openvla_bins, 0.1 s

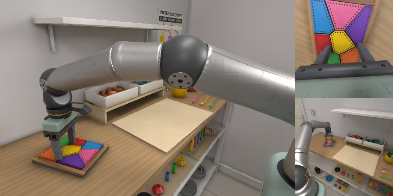R -266 162 567, -4 93 36, -11 35 -93, 69. Base. Camera 401, 3 -93 -36

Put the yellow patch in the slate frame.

128 128 128 128 128 128 174 128 128 128
